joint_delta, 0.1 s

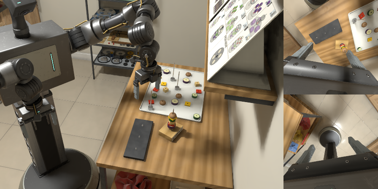R joints 111 17 -86 132 -84 21 -153, 373 -108 223, 0 0 -100, 0 -100 0, 110. L joints 130 41 -119 102 -84 28 145, 507 345 284, 0 0 -100, 0 100 0, 110. Torso joints 780. Base. Camera 1228 -297 1053, -59 50 -63, 63 78 3

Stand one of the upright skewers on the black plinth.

R500501500502500500501500 L500499501501500500502500 B504500566
